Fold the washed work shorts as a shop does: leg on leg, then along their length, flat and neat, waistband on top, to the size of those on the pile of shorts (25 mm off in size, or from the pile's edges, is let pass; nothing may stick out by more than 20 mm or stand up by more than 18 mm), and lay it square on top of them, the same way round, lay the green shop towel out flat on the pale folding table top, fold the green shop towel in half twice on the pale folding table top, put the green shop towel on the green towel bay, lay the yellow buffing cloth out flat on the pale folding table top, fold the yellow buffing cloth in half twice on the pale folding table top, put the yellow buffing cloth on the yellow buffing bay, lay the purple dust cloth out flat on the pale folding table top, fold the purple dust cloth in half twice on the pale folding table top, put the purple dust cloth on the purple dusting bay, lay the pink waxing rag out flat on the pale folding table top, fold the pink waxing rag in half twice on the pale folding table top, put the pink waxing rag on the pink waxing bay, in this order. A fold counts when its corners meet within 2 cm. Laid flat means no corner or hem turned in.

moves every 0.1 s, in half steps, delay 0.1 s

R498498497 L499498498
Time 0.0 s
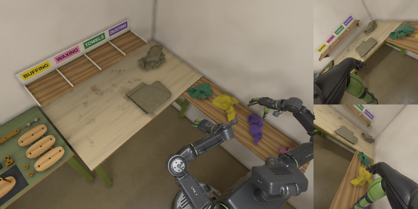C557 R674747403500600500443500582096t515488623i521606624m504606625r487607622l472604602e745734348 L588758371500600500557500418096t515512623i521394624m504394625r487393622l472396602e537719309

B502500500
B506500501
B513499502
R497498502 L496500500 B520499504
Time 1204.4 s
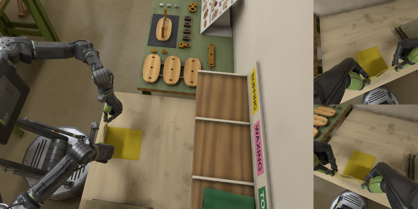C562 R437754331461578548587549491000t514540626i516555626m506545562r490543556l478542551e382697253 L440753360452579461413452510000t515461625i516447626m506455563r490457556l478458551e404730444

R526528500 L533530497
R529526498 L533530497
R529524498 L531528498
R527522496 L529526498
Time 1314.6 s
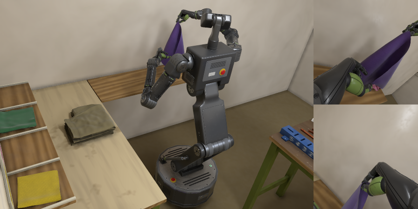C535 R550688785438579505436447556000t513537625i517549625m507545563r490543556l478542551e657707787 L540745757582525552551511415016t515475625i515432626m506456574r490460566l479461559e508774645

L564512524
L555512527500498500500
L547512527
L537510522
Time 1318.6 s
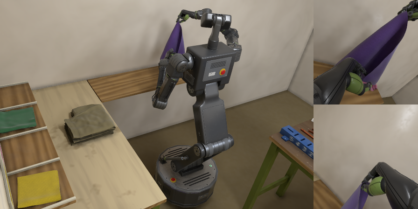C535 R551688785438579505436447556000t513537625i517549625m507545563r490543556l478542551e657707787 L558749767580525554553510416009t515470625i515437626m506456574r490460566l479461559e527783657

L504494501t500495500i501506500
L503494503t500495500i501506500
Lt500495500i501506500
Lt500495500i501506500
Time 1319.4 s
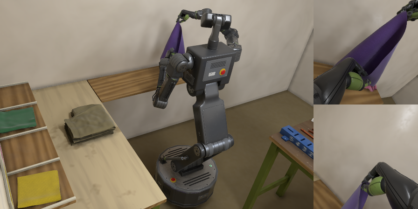C535 R551688785438579505436447556000t513537625i517549625m507545563r490543556l478542551e657707787 L558748768580525554553510416000t515462626i517447626m506456574r490460566l479461559e528783659

Lt501490497i501509497m500500499r500500499l500500499
Lt501486495i502514495m500500497r500500497l500500497
hold
Lm500500497r500500497l501500497
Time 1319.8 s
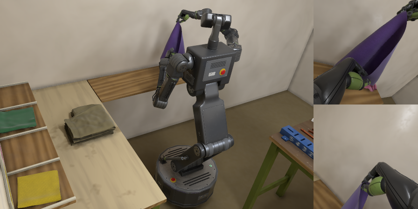C535 R551688785438579505436447556000t513537625i517549625m507545563r490543556l478542551e657707787 L558748768580525554553510416000t515461625i517446626m506456572r490460564l479461557e528783659

Lm500500497r500500497
Lm500500497l500500498
Lm500500497r500500497l500500498
Lm500500497l500500498
Lm500500497r500499497l500499498
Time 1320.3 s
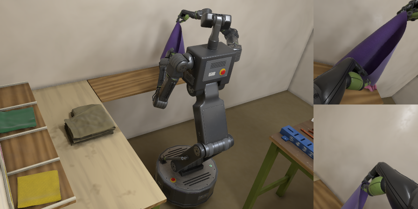C535 R551688785438579505436447556000t513537625i517549625m507545563r490543556l478542551e657707787 L558748768580525554553510416000t515462625i517446626m507456568r490460560l479460554e528783659

Lm500500497l500499498
Lm500500497
Lm500499498r499499499l500499499
Lm500499498
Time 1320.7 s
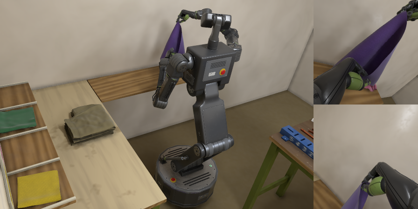C535 R551688785438579505436447556000t513537625i517549625m507545563r490543556l478542551e657707787 L558748768580525554553510416000t515462625i517446626m507455563r490458557l478459551e528783659

Lr500499499l500499499
Lr500499499
hold
Lr500499499
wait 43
R507498499499502499500 L491492492497500506500
R516500501497504497500 L480486486494500511500
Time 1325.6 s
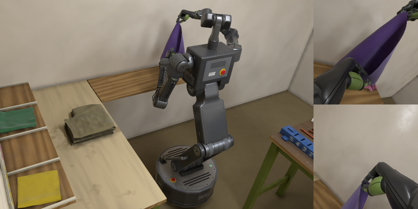C535 R551688785438579505436447556000t513537625i517549625m507545563r490543556l478542551e657707787 L558748768580525554553510416000t515462625i517446626m507455562r490457556l478458551e528783659

R524502504496504496500 L469482480493500516500
R528504505494506492500 L462480476492500520500
R531506508493508490500 L456474473490502524500
R533506507491508492500 L450468473487502527500
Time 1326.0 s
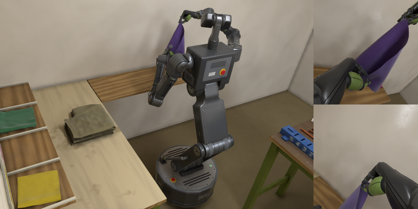C535 R557690787443582504437453561000t513537625i517549625m507545563r490543556l478542551e661706786 L550744763575541552551513415000t515462625i517446626m507455562r490457556l478458551e516779660

R533510507491506492500e528492494 L449466475487502527500e453476516
R534514505491506492500 L450464473489500528500e432456520
R535520504493508490500 L457462478489500528500
R531524500493508490500 L462462479486500528500
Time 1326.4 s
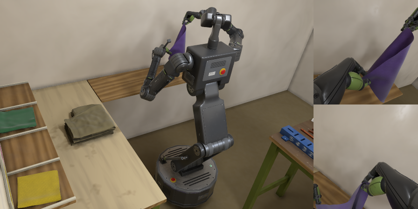C535 R564693789447585502437460567000t513537625i517549625m507545563r490543556l478542551e666705785 L540738758566558548549515414000t515462625i517446626m507455562r490457556l478458551e506772663

R527524498493508490500 L463456483487502527500
R524528496490508490500 L463456489487502527500
R523530491490508490500 L466452492487502527500
R521532490491508492500 L472448495487500527500
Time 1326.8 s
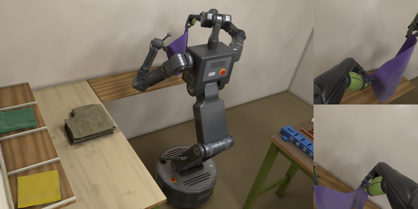C535 R569699788454589499439469573000t513537625i517549625m507545563r490543556l478542551e670706784 L531730755553574541545516412000t515462625i517446626m507455562r490457556l478458551e492760671

R518536490491508492500 L473448496489500528500
R514536489493506490500 L475448497489502528500
R511534486493506490500 L476450496489502526500
R507530484493506493500 L480454497489500523500e476428530
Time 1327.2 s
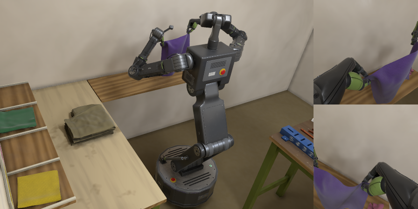C535 R573708786460592496442478578000t513537625i517549625m507545563r490543556l478542551e673708783 L524719755535588533540517410000t515462625i517446626m507455562r490457556l478458551e482740683

R504526487494506494500 L486464497490500518500e479436516
R504520490497504494500 L491472497494500514500
R501510493 L494482497e493474504
R501502496
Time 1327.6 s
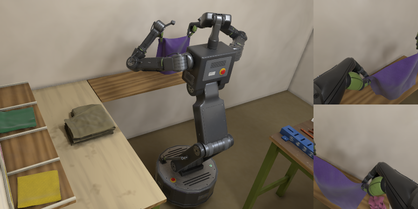C535 R574713784463593494444482581000t513537625i517549625m507545563r490543556l478542551e673708783 L521713754525592528539517409000t515462625i517446626m507455562r490457556l478458551e480731686

hold
hold
R500498497
hold
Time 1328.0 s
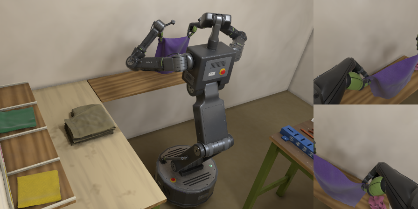C535 R574713784463593494443483581000t512538625i517548625m507545563r490543556l478542551e673708783 L521713754525592528539517409000t515461625i517446626m507455562r490457556l478458551e479730685

R499498496
R499498496
hold
hold
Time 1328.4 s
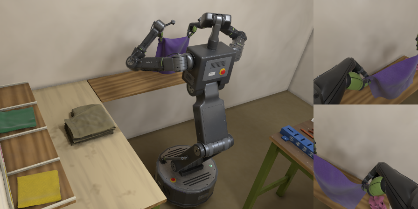C535 R574713784463593494443483581000t512538625i517548625m507545563r490543556l478542551e672708783 L521713754526592528539517409000t515461625i517446626m507455562r490457556l478458551e479730685

hold
hold
hold
hold
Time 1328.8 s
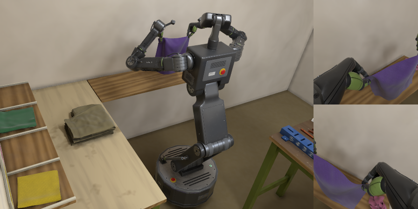C535 R574713784463593494443483581000t511538625i517548624m507545563r490543556l478542551e672708783 L521713754526592528539517409000t515461625i517446626m507455562r490457556l478458551e479730685

hold
hold
hold
hold
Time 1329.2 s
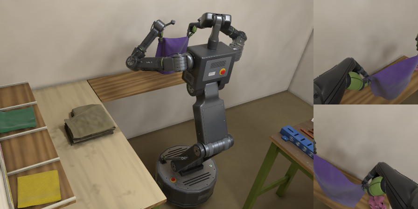C535 R574713784463593494443483581000t511538625i517548624m507545563r490543556l478542551e672708783 L521713754526592528539517409000t515461625i517446626m507455562r490457556l478458551e479730685

hold
hold
hold
hold
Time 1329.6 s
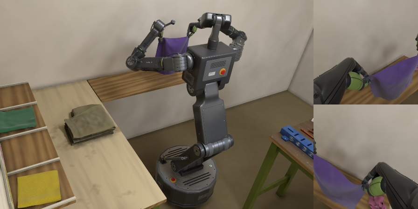C535 R574713784463593494443483581000t511538625i517548624m507545563r490543556l478542551e672708783 L521713754526592528539517409000t515461625i517446626m507455562r490457556l478458551e479730685

hold
hold
hold
hold
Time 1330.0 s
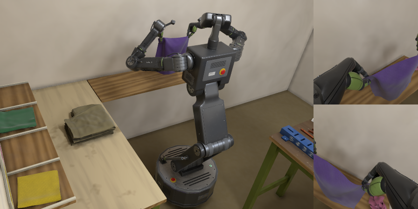C535 R574713784463593494443483581000t510538625i517547624m507545563r490543556l478542551e672708783 L521713754526592528539517409000t515461625i517446626m507455562r490457556l478458551e479730685

hold
hold
hold
hold
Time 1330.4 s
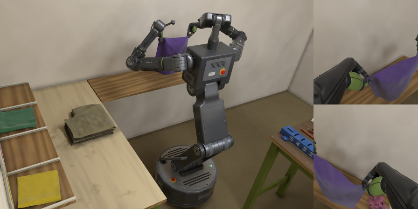C535 R574713784463593494443483581000t510538624i518547624m507545563r490543556l478542551e672708783 L521713754526592528539517409000t515461625i517446626m507455562r490457556l478458551e479730685

hold
hold
hold
hold
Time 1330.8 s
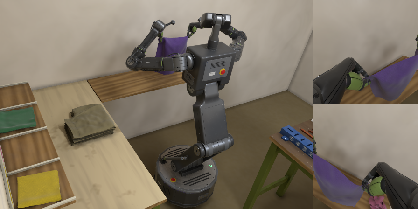C535 R574713784463593494443483581000t509538624i518547624m507545563r490543556l478542551e672708783 L521713754526592528539517409000t515462625i517446626m507455562r490457556l478458551e479730685

hold
hold
hold
hold
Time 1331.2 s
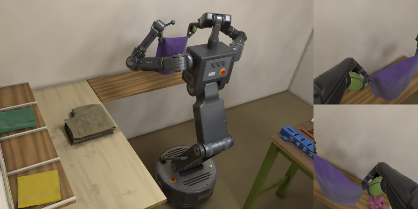C535 R574713784463593494443483581000t509538624i518546624m507545563r490543556l478542551e672708783 L521713754526592528539517409000t515462625i517446626m507455562r490457556l478458551e479730685

hold
hold
hold
hold
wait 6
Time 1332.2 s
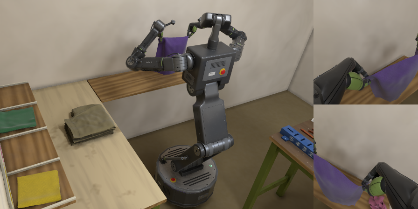C535 R574713784463593494443483581000t509538624i518546624m507545563r490543556l478542551e672708783 L521713754526592528539517409000t515462625i517446626m507455562r490457556l478458551e479730685

hold
hold
hold
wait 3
B500501502
